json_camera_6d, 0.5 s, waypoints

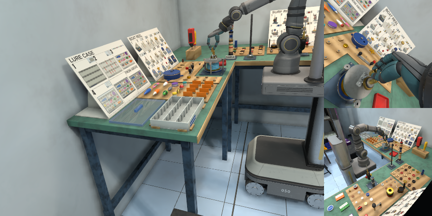R 299 -356 1351, 2 89 46, -92 -16 36, 2, tips 12 30 104, 20 48 105, 5 43 104. Base. Camera 1223, -11 -90 -42
{"arm": {"position": [0.299, -0.356, 1.351], "rotation": [-0.394, 0.427, -0.814, -0.919, -0.161, 0.360], "gripper": 0.002, "thumb": [0.012, 0.030, 0.104], "index": [0.020, 0.048, 0.105], "middle": [0.005, 0.043, 0.104]}, "base": [0.000, 0.000, 0.000]}

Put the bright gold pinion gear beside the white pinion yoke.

{"arm": {"position": [0.300, -0.349, 1.354], "rotation": [-0.389, 0.424, -0.818, -0.921, -0.154, 0.358], "gripper": 0.000, "thumb": [0.014, 0.039, 0.101], "index": [0.018, 0.039, 0.102], "middle": [0.005, 0.041, 0.103]}, "base": [0.001, -0.001, -0.001]}
